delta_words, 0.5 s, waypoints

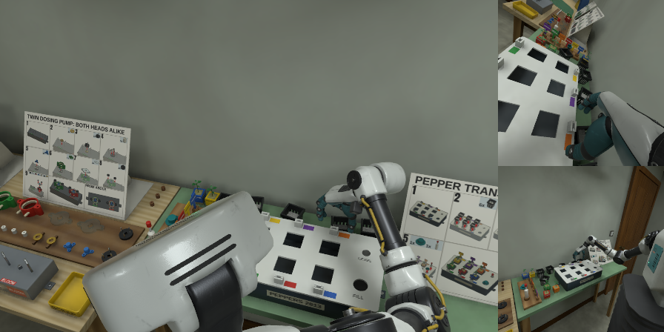R 189 863 817, 0 100 0, -78 0 62, 71, tips 15 4 125, 23 90 125, 6 90 125, -10 41 66, -22 39 60. Base. Camera 997, -3 63 78, 100 6 0

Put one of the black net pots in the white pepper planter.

R right 2 open 1t500500500i500500500m500500500r500500500l500500500 B477410572
